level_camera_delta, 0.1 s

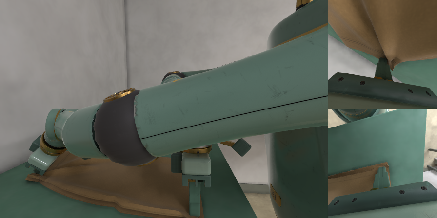R 59 241 335, 0 100 -3, -12 -3 -99, 0. L -362 236 504, -61 71 37, -11 38 -92, 0. Base. Camera 259, 0 12 99, 100 1 0

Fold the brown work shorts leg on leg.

R500501502 L500501505500500500500 B500500500
